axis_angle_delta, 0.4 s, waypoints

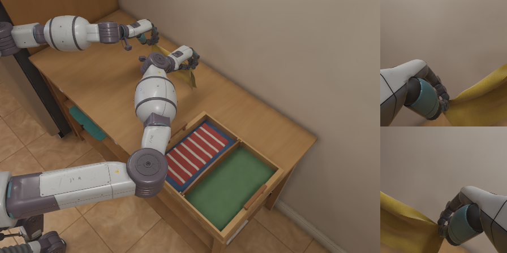R 999 -105 176, 44 -1 -90, 90 -1 44, 0, tips 24 55 151, 31 72 155, 6 67 152. L 1000 139 178, 44 0 -90, -90 0 -44, 0, tips 22 -52 151, 29 -69 154, 6 -65 152. Base. Camera 291 -826 1114, 41 42 -81, 70 -71 -1

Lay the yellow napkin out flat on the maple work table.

right position: 1.3 0.1 -1.8; rotation: 0.00 -1.00 0.01 18.1; thumb: 0.1 2.1 -1.0; index: -0.2 -1.9 -0.8; middle: 0.0 -0.4 -0.2
left position: 1.3 -0.1 -2.1; rotation: -0.01 -1.00 0.00 18.4; thumb: 0.2 -1.7 -0.7; index: 0.0 1.4 -0.5; middle: 0.0 0.2 -0.1
base: 0.0 0.0 0.0
